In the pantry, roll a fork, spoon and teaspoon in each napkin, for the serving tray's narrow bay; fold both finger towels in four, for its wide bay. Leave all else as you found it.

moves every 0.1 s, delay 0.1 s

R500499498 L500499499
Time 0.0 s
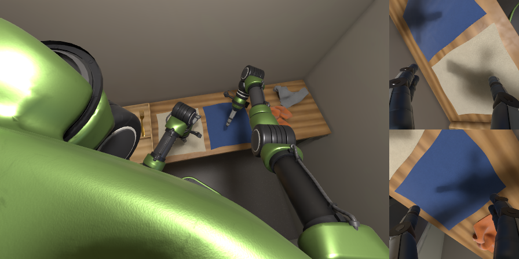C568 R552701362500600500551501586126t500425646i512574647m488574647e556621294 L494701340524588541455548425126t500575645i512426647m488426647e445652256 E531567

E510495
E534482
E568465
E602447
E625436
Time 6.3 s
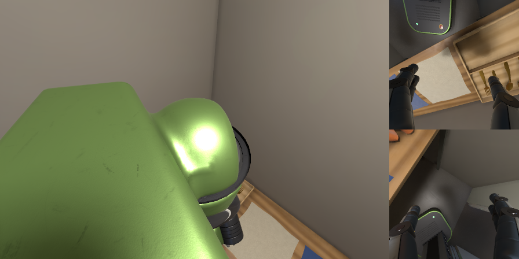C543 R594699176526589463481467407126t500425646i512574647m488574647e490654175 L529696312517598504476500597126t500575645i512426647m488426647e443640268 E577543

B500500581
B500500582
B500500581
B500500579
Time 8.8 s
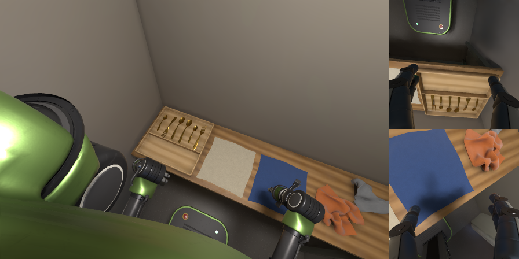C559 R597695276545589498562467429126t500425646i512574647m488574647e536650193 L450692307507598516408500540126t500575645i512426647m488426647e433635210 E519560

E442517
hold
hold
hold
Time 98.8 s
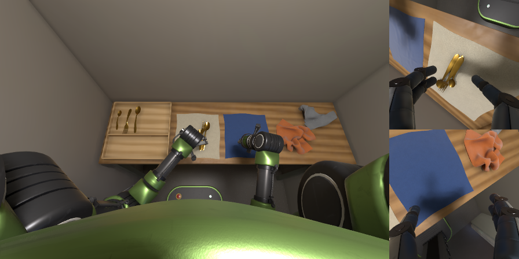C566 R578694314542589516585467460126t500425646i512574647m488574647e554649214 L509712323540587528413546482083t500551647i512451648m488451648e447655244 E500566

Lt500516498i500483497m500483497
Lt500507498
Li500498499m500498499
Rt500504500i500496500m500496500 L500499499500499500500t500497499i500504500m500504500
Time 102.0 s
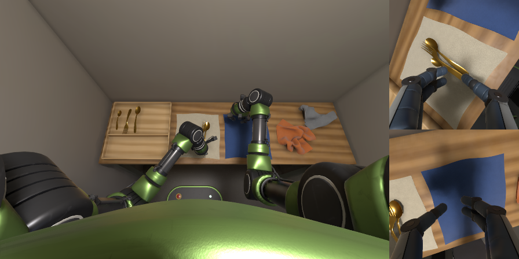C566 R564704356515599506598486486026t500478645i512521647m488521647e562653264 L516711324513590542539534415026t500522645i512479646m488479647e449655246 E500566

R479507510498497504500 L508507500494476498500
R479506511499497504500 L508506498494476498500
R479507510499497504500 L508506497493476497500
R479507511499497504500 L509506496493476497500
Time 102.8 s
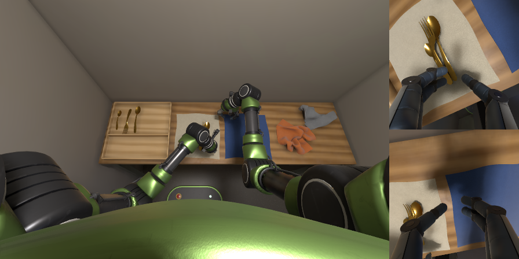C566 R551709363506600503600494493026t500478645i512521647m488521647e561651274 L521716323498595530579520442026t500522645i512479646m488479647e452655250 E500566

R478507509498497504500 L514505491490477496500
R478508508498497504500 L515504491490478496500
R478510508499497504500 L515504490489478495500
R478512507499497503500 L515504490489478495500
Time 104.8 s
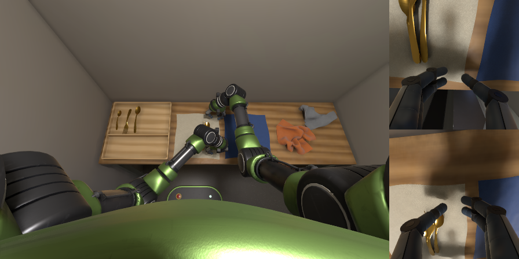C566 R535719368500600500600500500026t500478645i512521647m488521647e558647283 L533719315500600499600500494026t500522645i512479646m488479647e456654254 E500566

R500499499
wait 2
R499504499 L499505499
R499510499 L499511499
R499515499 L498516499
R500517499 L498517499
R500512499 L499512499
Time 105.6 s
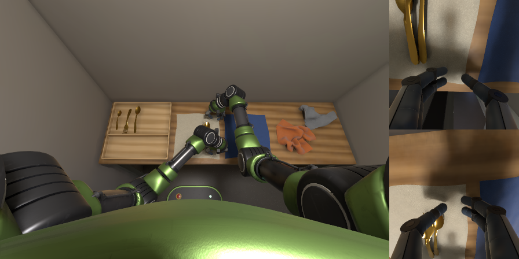C566 R535721368500600500600500500026t500478645i512521647m488521647e558647284 L533722315500600499600500493026t500522645i512479646m488479647e457654254 E500566

R500507499 L499507499
hold
hold
hold
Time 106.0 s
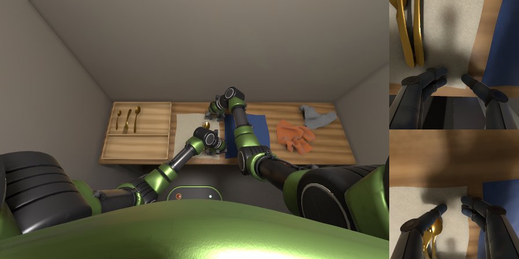C566 R535724368500600500600500500026t500478645i512521647m488521647e558647285 L533725315500600499600500493026t500522645i512479646m488479647e457654254 E500566

hold
R500500499 L500501499
R500501499 L500502499
R500502499 L500503499
R499503499
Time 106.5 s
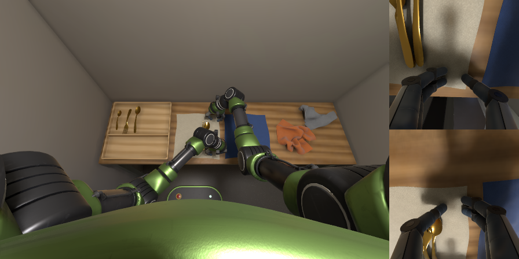C566 R535725368500600500600500500026t500478645i512521647m488521647e558647285 L533725315500600499600500494026t500522645i512479646m488479647e457654254 E500566

R499503499 L499503499
R499504499
L499502499
R500503499
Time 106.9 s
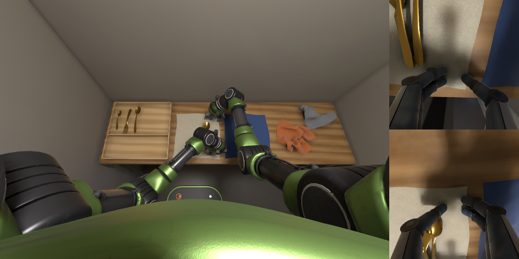C566 R535725368500600500600500500025t500478645i512521647m488521647e558646285 L533726315500600500600500494026t500522645i512479646m488479646e457654255 E500566

R500502499
hold
Lt500500501i500500501
Rm500501500 Lm500499500
Lt500501501
hold
Li500499500
Rt500499501
Rt500504500i500495500m500496500 Lt500495500i500505500m500505500
L499502499
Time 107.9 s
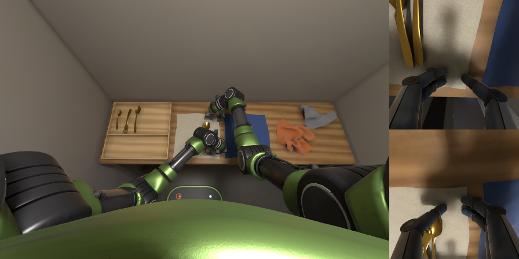C566 R535725368500600500600500500026t500478645i512521647m488521646e558646286 L533725316500600500600500494026t500522646i512479647m488478646e457654255 E500566

Rt500505500i500495500m500495500 Lt500495500
R500501498t500505500i500495500m500495500 Lt500495500i500505500m500505500
Ri500495500m500496500 Lt500495500i500505500m500505500
R500502498t500505500i500495500m500496500 Lt500495500i500505500m500505500
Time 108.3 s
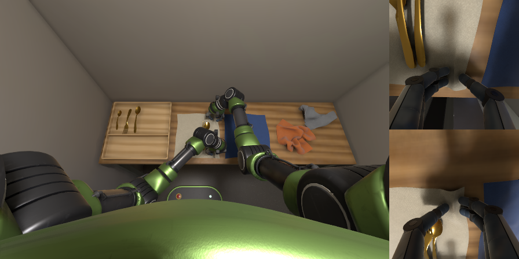C566 R535725368499600500600501500016t500483645i512516646m488516646e558646286 L533725316500600500600500494016t500516645i512484647m488483646e457654255 E500566

Rt500505500i500495500m500496500 Lt500495500i500505500m500505500
Ri500496500m500496500 Lt500495500i500505500m500505500
Rt500504500i500496500m500496500 Lt500495500i500505500m500505500
Rt500504500i500496500m500496500 Lt500496500i500505500m500505500
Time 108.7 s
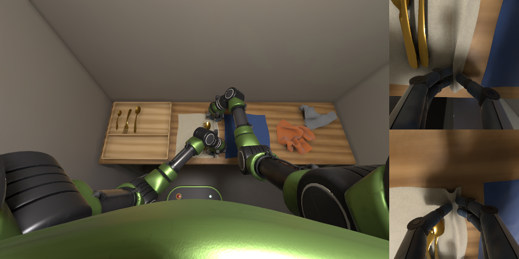C566 R535725368499600500600501500005t500488645i512510646m488512646e558646285 L533725315500600500600500494004t500510645i512489647m488489647e457654255 E500566

Rt500504500i500496500m500496500 Lt500496500i500505500m500505500
Rt500504500i500496500m500496500 Lt500496500i500505500m500505500
Rt500504500i500496500m500496500 Lt500495500i500505500m500505500
Rt500504500i500495500m500496500 Lt500500499i500506500m500506500
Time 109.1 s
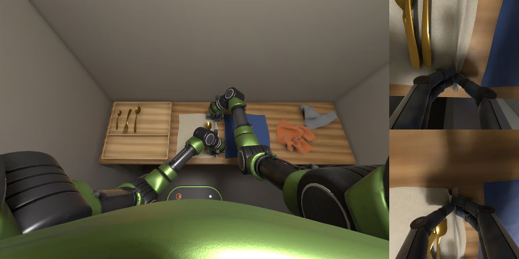C566 R535725368499600500600501500000t500492645i512506646m488507646e558646285 L533725316500600500600500494000t500507646i512494647m488493647e457654255 E500566

Rt500499500m500495500 Lt500497499i500503499m500503499
Ri500499500m500495500 Lt500493497i500506497m500506497
Rt500503499i500497499m500498499 Lt500488495i500507496m500507496
Rt500507498i500496498m500497498
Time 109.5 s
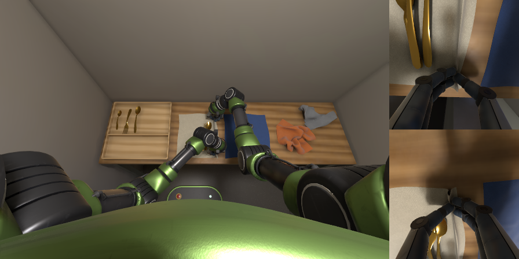C566 R535725368500600500600500500000t500491646i512504647m488504647e558646286 L533725316500600500600500494000t500507646i512495647m488495647e457654255 E500566

Rt500511496i500493497m500495497 Lm500508497
Lt500490496
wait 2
R500501499t500513494i500490495m500491496 L499501498t500486493i500511495m500511495
R500498498t500517491i500487493m500488494 L499499499t500482491i500514493m500514493
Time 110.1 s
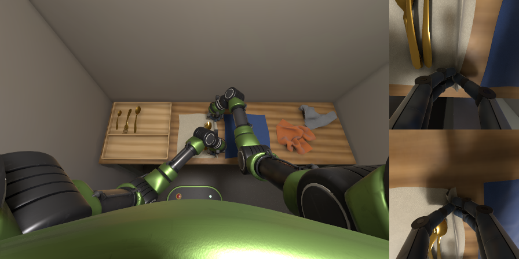C566 R535725368499600500600501500000t500493646i512505647m488505647e558646285 L533725316500600500600500494000t500507646i512495647m488495647e457654255 E500566

R499494498 L498495499
R499490499500500499500i500487494 L498491499
R497487499500500498500 L497487499500500499500
R496486499500500497500 L497486498500501497500
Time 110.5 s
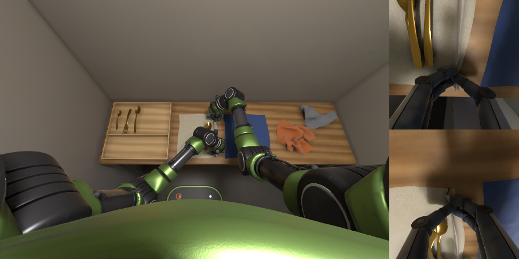C566 R535724368500600500600500500000t500493645i512504647m488504646e557647284 L533724315500600499600500494000t500506646i512495647m488495647e457654254 E500566

R495486499500500496500 L496486498500501496500
R495486500500500495500 L496488499500500495500
R495486500500500494500 L496488500500500494500
R495486500500500494500 L496488500500500494500
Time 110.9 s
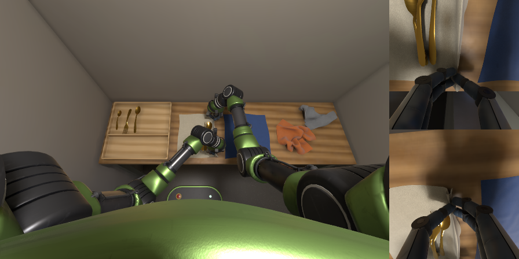C566 R534720368503600500600497500000t500493645i512504647m488504646e557647283 L532720315504600500600496493000t500506646i512495647m488495647e455654253 E500566

R495486500500500494500 L496487499500500494500
R496487499500500494500 L496487497500500494500
R496488500501500495500 L497488498500500495500
R497491500501500496500 L497491498500500496500
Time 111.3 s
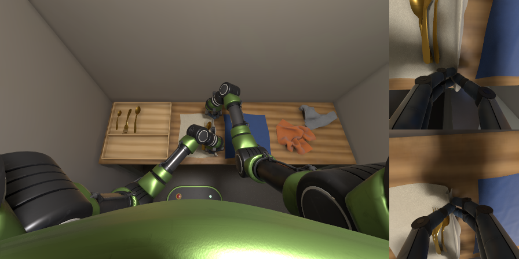C566 R533716368510600500600490501000t500493645i512504647m488504646e555647283 L531716315510599499599490493000t500506646i512495647m488495647e453655250 E500566

R498494500
L499497499
hold
hold
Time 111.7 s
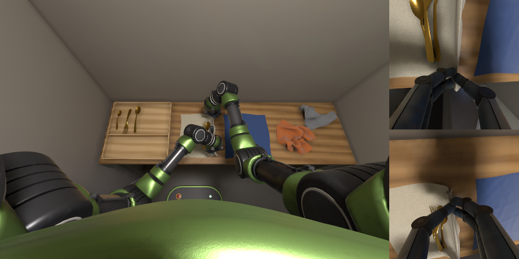C566 R532714368513599500599487500000t500493645i512504647m488504646e555647283 L530714315514599500599486493000t500506646i512495647m488495647e452655249 E500566

hold
R497497499500500499500 L498498498500500499500
R494496499500500498500 L495496499500500498500
R491493499500500497500 L491494499500500496500
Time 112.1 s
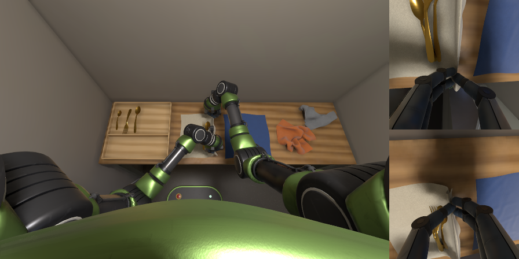C566 R532713368514599500599486500000t500493645i512504647m488504646e554647283 L530714315514599499599486493000t500506646i512495647m488495647e452655249 E500566

R488492499500500496500 L488492499500500495500
R486491499500500495500 L486492499501500494500
R484492499500500494500 L484493499500500494500
R483495498500500493500 L483497499500500493500
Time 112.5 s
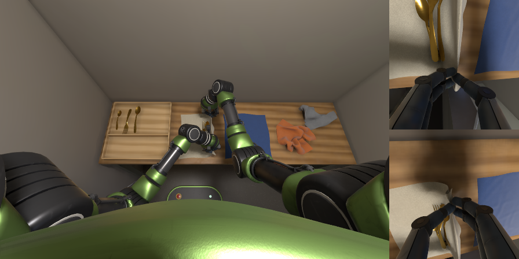C566 R528711368518598500598482501000t500493645i512504647m488504646e553647283 L527711315519598500598481493000t500506646i512495647m488495647e450655246 E500566

R482499498500500492500 L482500500500500493500
R482502498500500492500 L482503499500500492500
R482503499500500492500 L482504499500500492500
R483505499500500492500 L483505499500500492500
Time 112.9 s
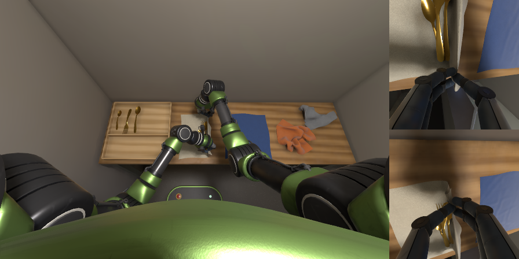C566 R523711368526596500596474501000t500493645i512504647m488504646e549646285 L521711316527596500596473493000t500506646i512495647m488495647e447655242 E500566

R483507499500500492500 L484507499500500493500
R484509499501500493500 L486509499501500493500
R486510499501500493500 L487511499501500494500
R487512499501500494500 L488513499500500494500
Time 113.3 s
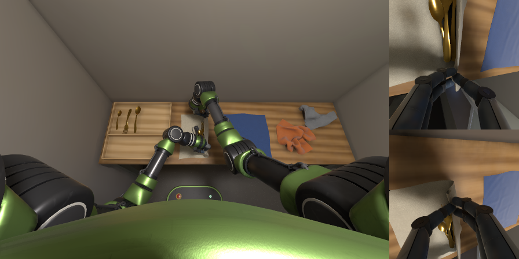C566 R518713368534594500594466501000t500493645i512504647m488504646e545644287 L517714316535594500593465493000t500506646i512495647m488495647e446654239 E500566

R488513499500500494500 L489513499500500494500
R489514499500500495500 L489513499500500494500
R489515498500500495500 L490513499500500495500
R491515499500500495500 L491514499500500495500
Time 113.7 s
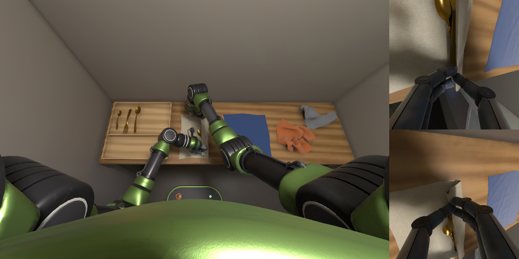C566 R515717368540591500591460501000t500493645i512504647m488504646e542642290 L513718316541591500591459493000t500506646i512495647m488495647e447654237 E500566

R493514499500500495500 L493515499500500495500
R496512499500500496500 L495514499500500496500
R497509498501500497500 L497511499501500497500
R499506498
